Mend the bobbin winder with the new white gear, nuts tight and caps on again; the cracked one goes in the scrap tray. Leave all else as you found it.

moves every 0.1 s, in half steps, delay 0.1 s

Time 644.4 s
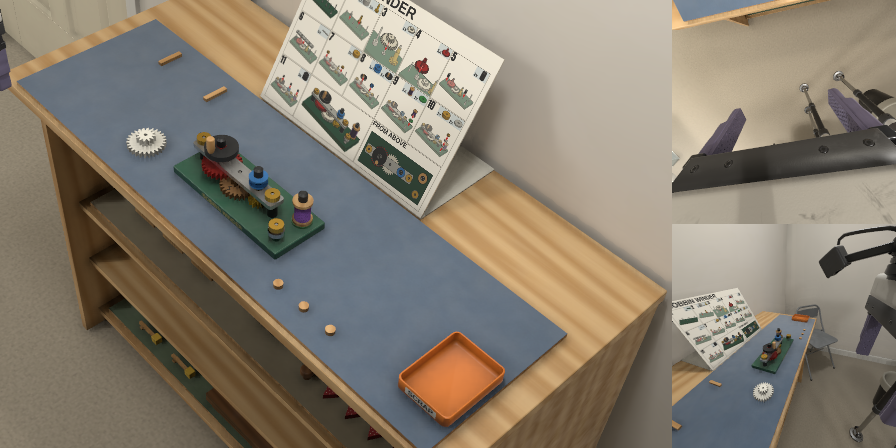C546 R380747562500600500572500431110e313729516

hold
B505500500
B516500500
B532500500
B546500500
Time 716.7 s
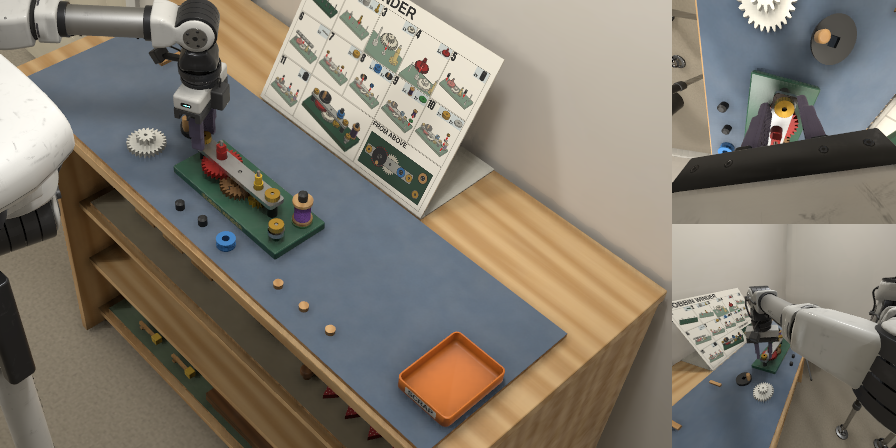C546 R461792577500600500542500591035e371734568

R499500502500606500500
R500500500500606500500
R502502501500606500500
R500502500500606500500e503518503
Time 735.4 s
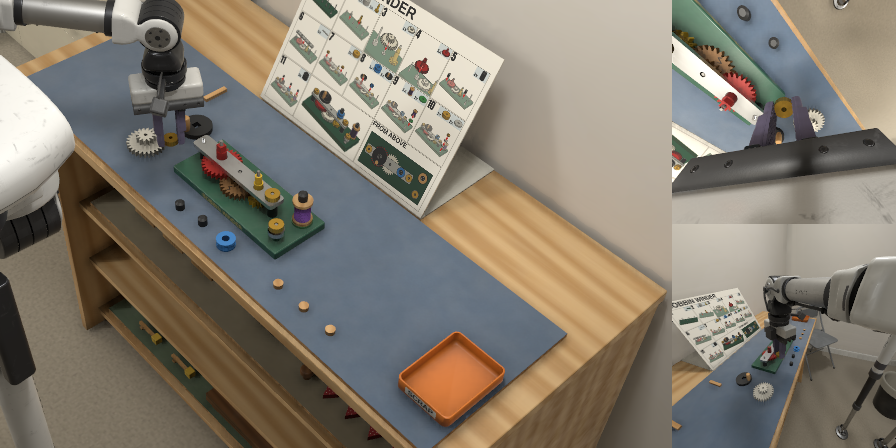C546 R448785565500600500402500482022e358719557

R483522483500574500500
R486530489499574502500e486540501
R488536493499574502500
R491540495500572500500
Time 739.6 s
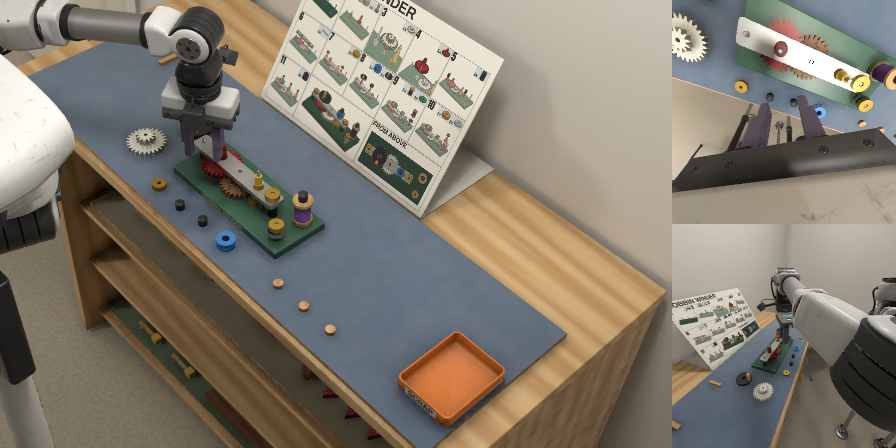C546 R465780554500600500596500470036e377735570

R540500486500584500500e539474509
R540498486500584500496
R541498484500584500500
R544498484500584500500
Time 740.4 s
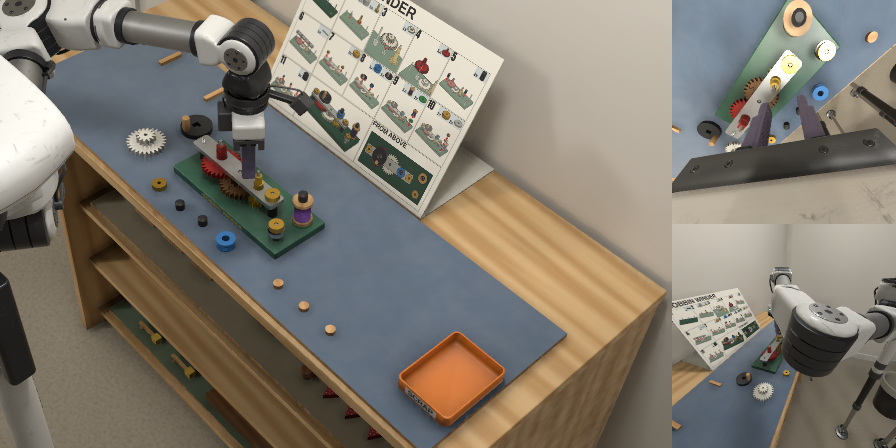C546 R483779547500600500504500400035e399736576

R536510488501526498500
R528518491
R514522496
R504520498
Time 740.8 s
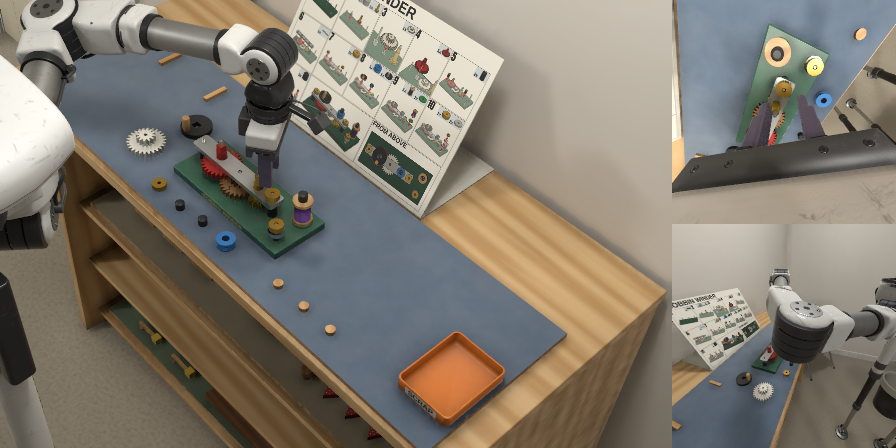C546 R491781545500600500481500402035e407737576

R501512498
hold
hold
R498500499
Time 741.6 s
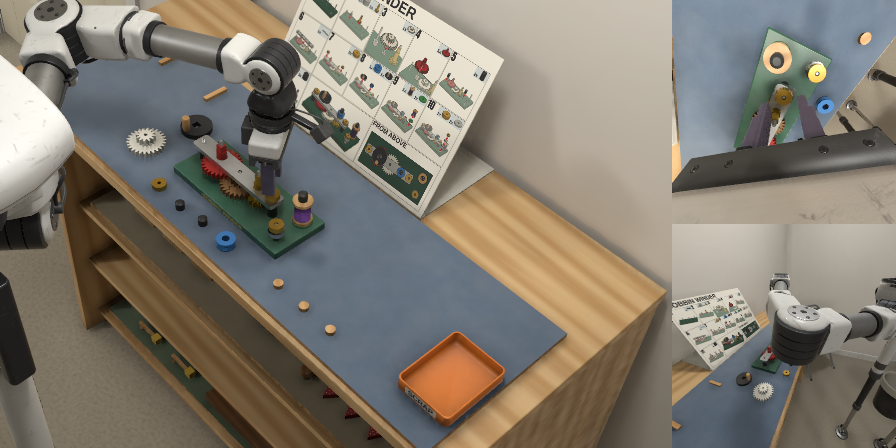C546 R491785544500600500481500402035e408739576

R502522501
R500522500
R501520498
R501518498
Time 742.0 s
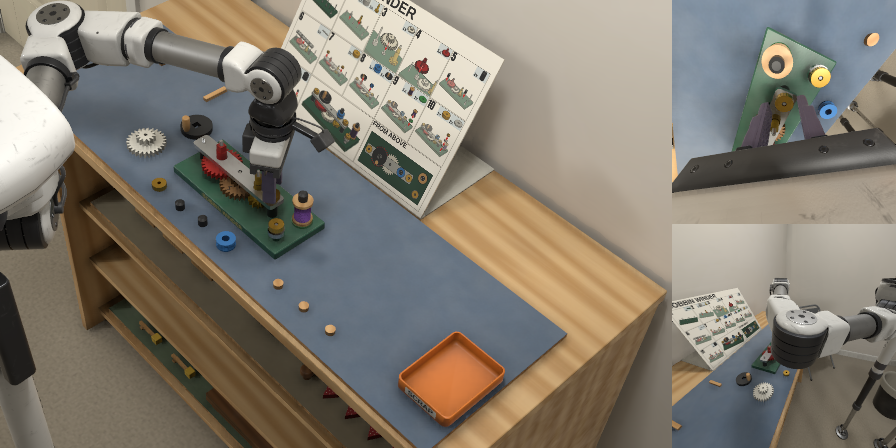C546 R492790544500600500482500402035e408741576

R500516500
hold
hold
hold
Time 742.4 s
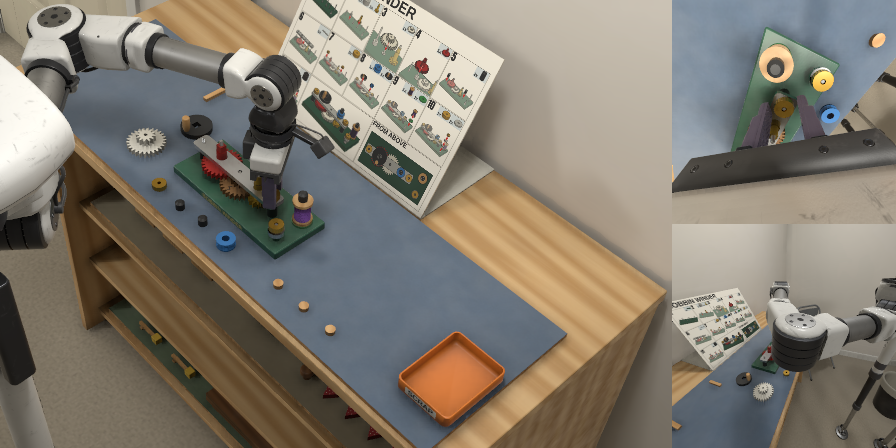C546 R492792544500600500482500402035e408743577

R498500499500500500495
R497502500
hold
R500502500500500500505
hold
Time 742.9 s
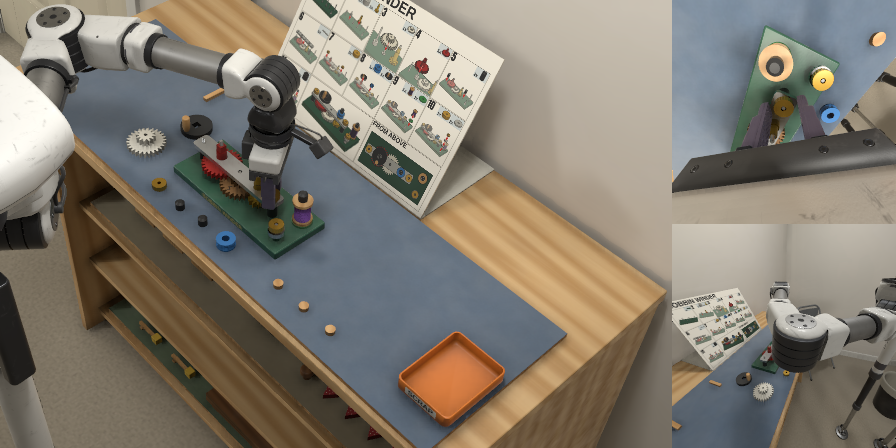C546 R491792544500600500482500402031e407743577

R500500500
R500500500500500500470
hold
hold
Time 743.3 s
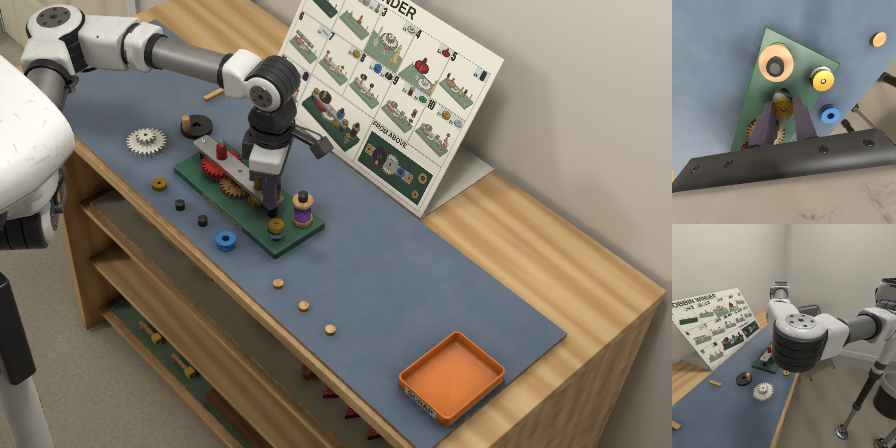C546 R492793544500600500482500402023e407743577

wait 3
R500500500499488502500
R500500500499474502500
R500500500500460500500
R500500500498452499500
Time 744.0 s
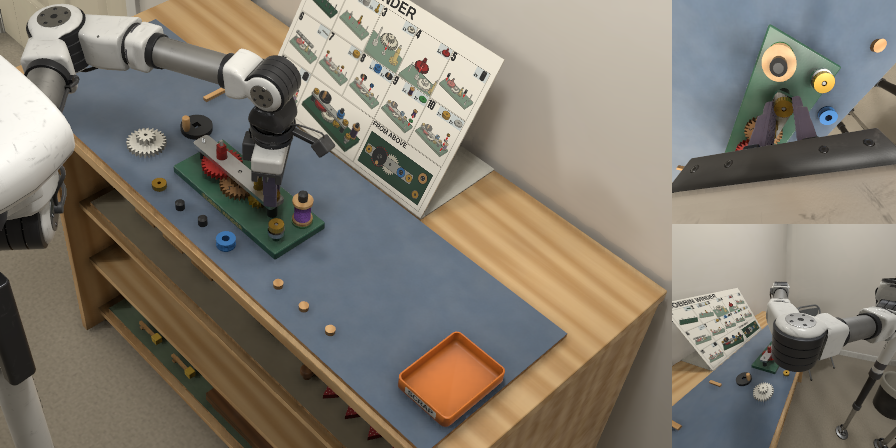C546 R492793544500600500490500400023e408742577

R500498500498444499500
R500498500500436500500
R500498500500428500500
R500498500500420500500
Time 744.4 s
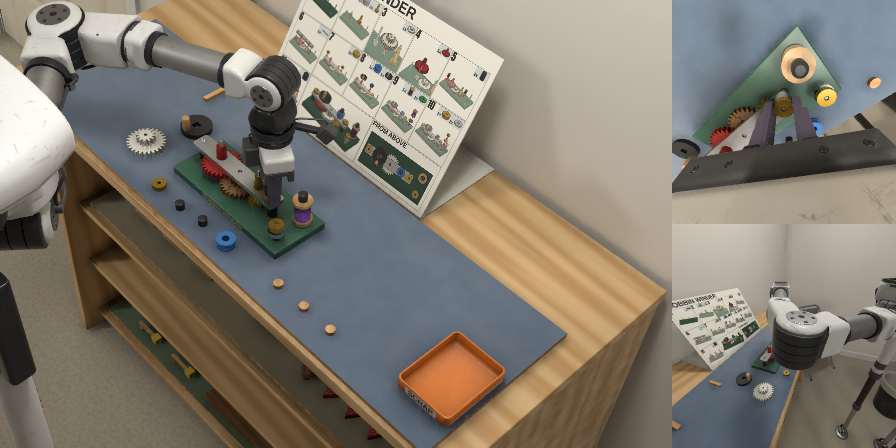C546 R492793544500600500530500405023e407741576

R500498500500414500500
R502498501500410500500
R502496501500410500500e500496500
R502496501500408500500
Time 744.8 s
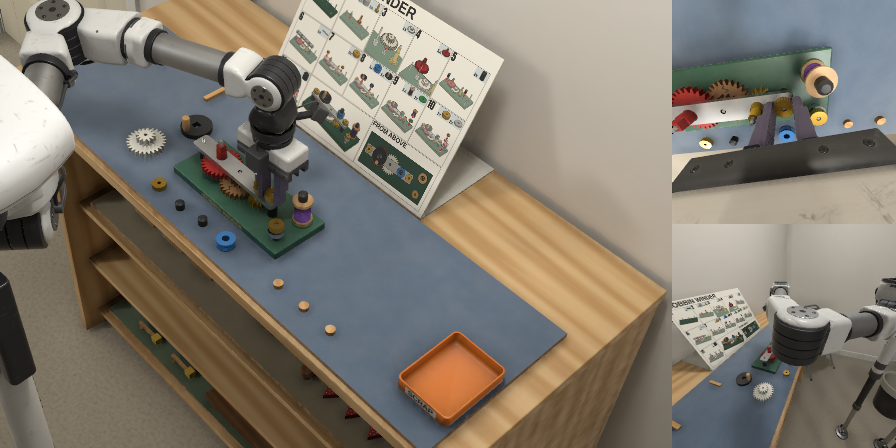C546 R492792544500600500580500440023e407739576

R500496503500408500500
R499498502500410500500
R497498503500410500500
R497498503500408500500
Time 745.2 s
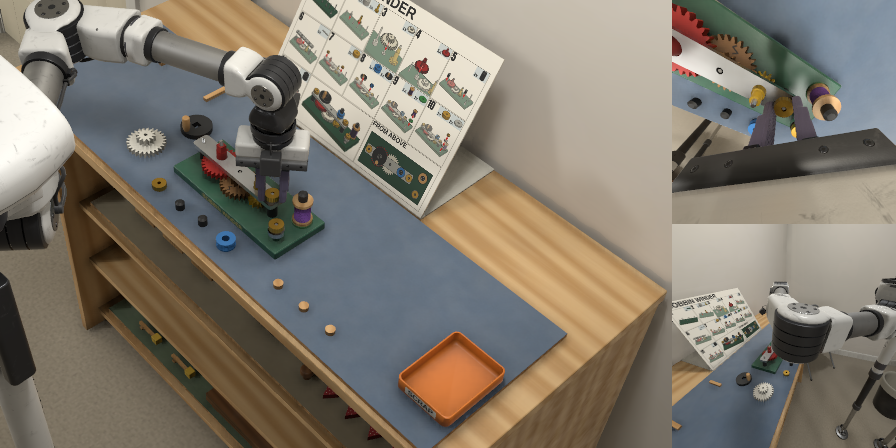C546 R492792544500600500600500503023e407737576

R497498503500408500500
R497498503500408500500e498490499
R497498503502408501500
R499498502502408501500
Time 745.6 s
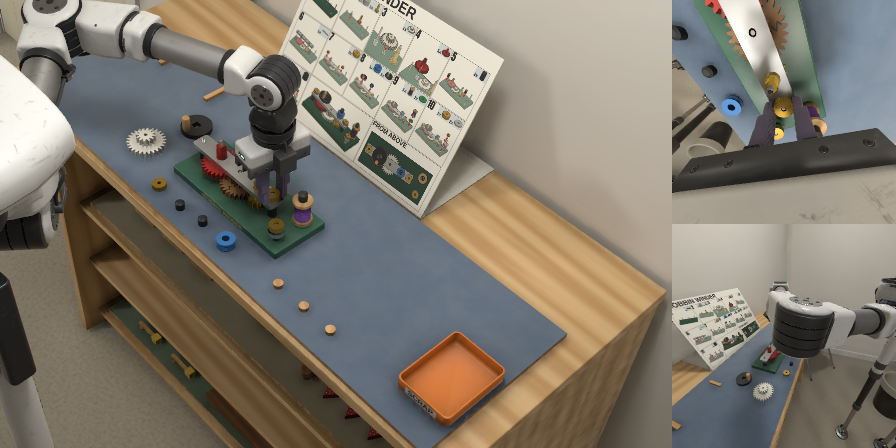C546 R492792544500600499576500564023e407735576

R499498502502410501500
R497498503502410501500
R497498503500408500500
R497498503500408500500
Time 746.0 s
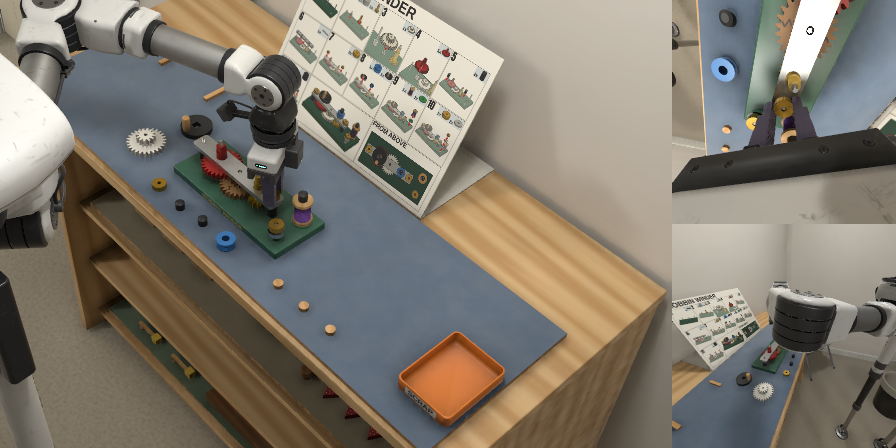C546 R492792544500600500520500598023e407731576

R496498502500408500500e500488497
R496498502500410500500
R496498502500410500500
R497498500499408502500
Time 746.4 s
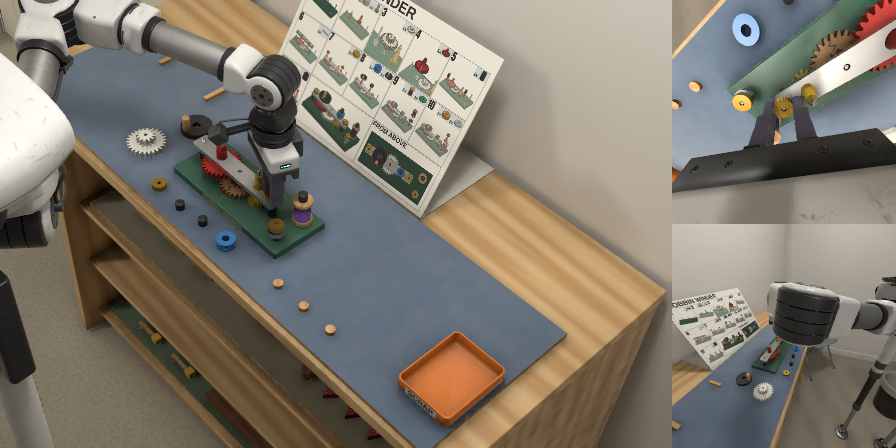C546 R492792544500600500455500589023e407729575

R499498502499408502500
R499498502500410500500
R499498502500410500500
R500498500500408500500
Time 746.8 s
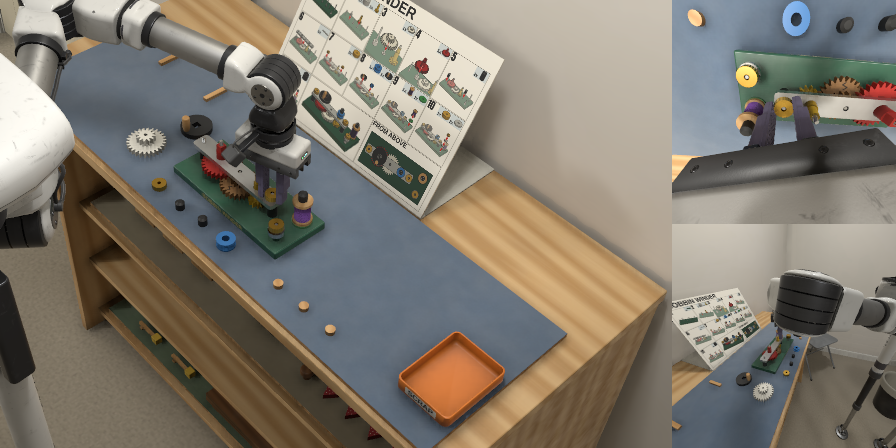C546 R492792544500600500409500542023e407725574

R499498502502410501500e501484496
R499498502500412500500
R497498500500418500500
R498498499500426500500
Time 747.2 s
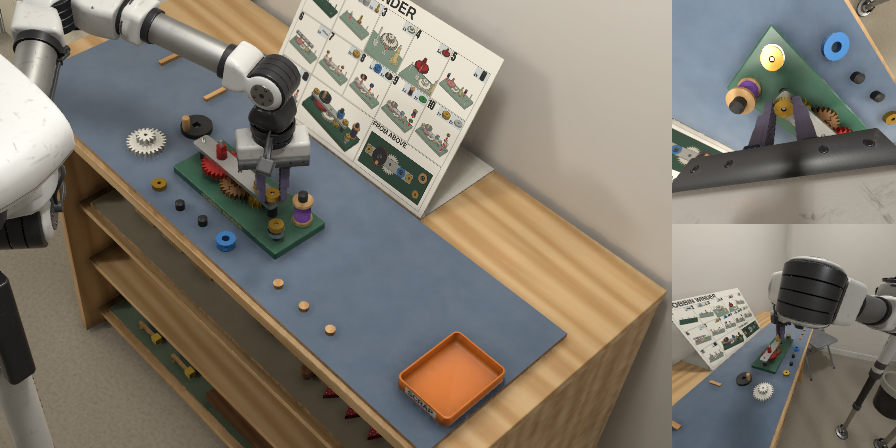C546 R492792544500600500403500477023e406721573

R498496499502436501500
R498496499500444500500
R500496500500454500500
R500498500500464500500
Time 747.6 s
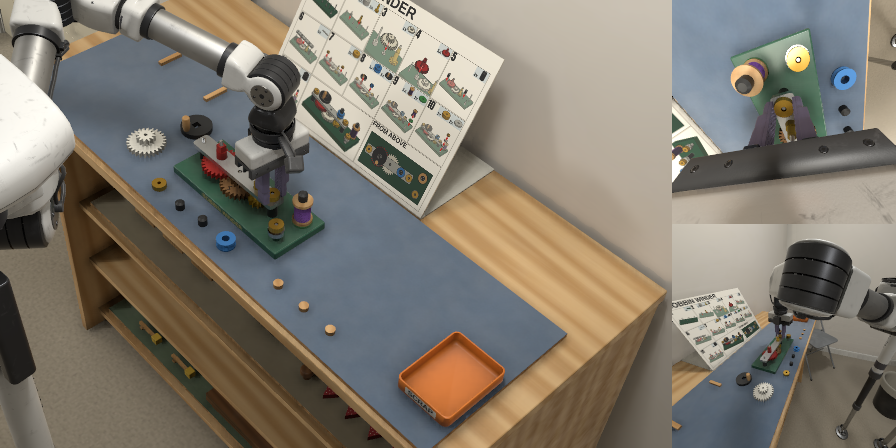C546 R492792544500600500425500434023e407717572

R500498500500480500500
R500498500500492500500
hold
hold
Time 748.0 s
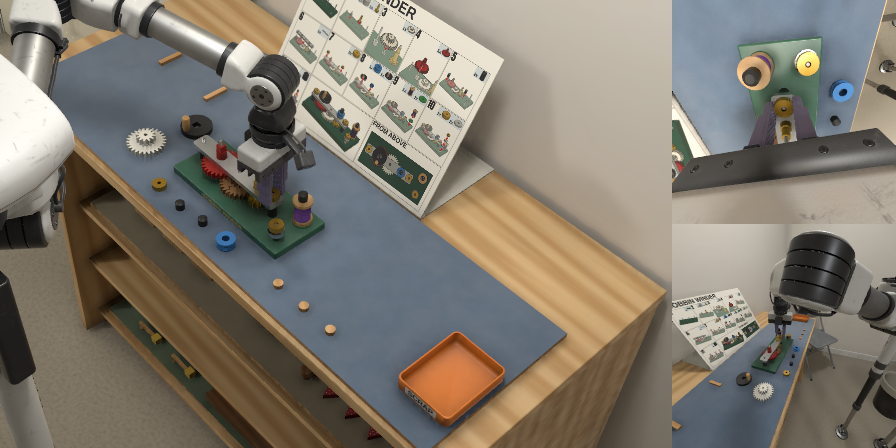C546 R492792544500600500438500422023e407715572

hold
hold
R500496500
hold
hold
R501496498500500500515
R501496498500500500510
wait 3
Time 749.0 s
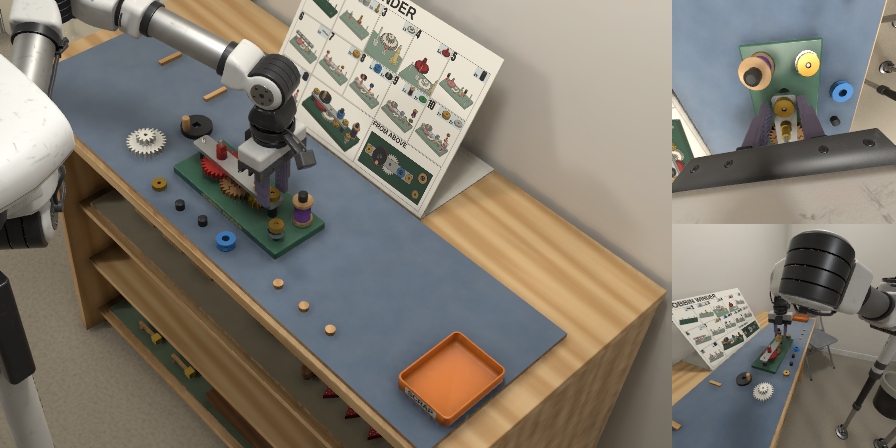C546 R492792544501600500438500422033e407715572

hold
R497494500499510502500
R498482499499526502500
R500474500500544500500
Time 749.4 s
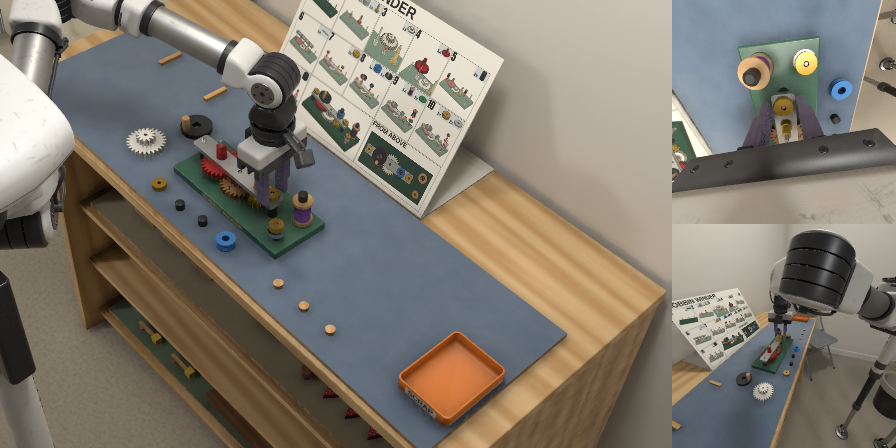C546 R491791544500600500434500425033e407715572

R502476501500558500500
R500482503500572500500e496518505
R499488502500586500500
R499492502500598500500
